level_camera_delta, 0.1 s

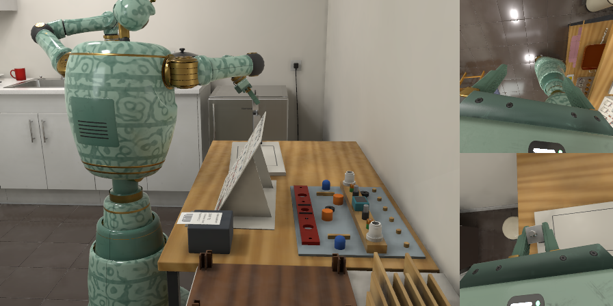R 115 391 2148, 58 81 3, 5 0 -100, 24. L -531 241 2185, 0 100 0, 92 0 -38, 110. Base. Camera 609, 0 28 96, 100 2 0

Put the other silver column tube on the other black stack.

R500506499500500500476 L500500500 B500500500
